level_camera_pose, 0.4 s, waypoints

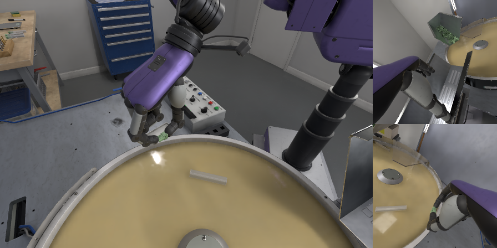R -66 383 360, 0 100 -4, -77 -3 -64, 10, tips 30 56 195, 30 106 198, 11 78 110, -18 74 98, -39 73 89. L 538 190 235, 0 100 0, 26 0 97, 168, tips 26 18 216, 37 -182 218, 7 -183 219, -22 -184 213, -49 -181 180. Camera 1379, 1 67 74, 100 -1 0
R483596340500600496423497436010t500500500i500500500m500500500r500500500l500500500 L635547309500600500526500597168t500500500i500500500m500500500r500500500l500500500

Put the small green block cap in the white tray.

R477606377500600500427500431000t501506498i501494497l501500501 L635548309500600500526500597168
